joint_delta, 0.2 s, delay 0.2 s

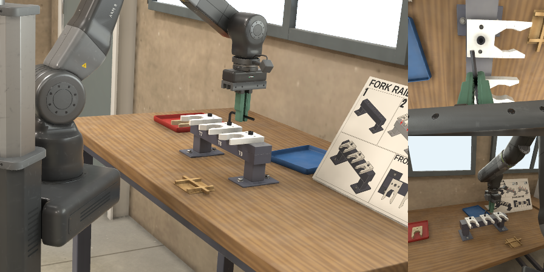R joints 38 35 87 0 58 89, 402 -355 147, 0 0 -100, -80 60 0, 5. Torso joints 492. Base. Camera -1254 -716 529, 93 26 -25, 28 -96 6

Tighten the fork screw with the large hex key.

R501496506501499549495 B500500500
